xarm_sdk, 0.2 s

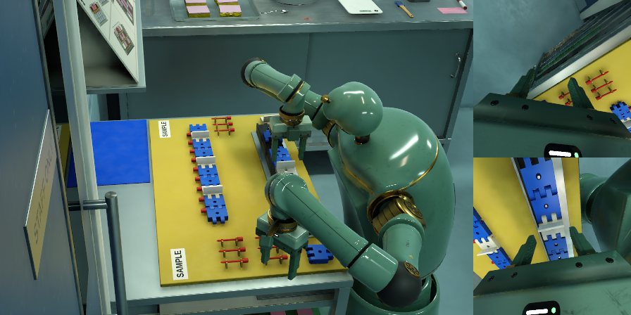R 360 -96 113, 0 0 -100, -100 0 0, 67. L 480 341 111, 0 0 -100, 64 -77 0, 66. Base. Camera 766 1327 1083, -15 -82 -56, -99 15 4
right.set_servo_cartesian([359.8, -95.6, 112.5, 179.9, 0.2, -90.0])
right.set_gripper_position(515)
left.set_servo_cartesian([479.7, 340.8, 111.1, -179.8, -0.2, 39.6])
left.set_gripper_position(513)
base.move(0.0, 0.0, 0.0)

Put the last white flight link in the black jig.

right.set_servo_cartesian([360.1, -95.3, 114.9, 179.8, 0.2, -90.1])
left.set_servo_cartesian([479.9, 340.9, 110.9, -179.8, -0.2, 39.6])
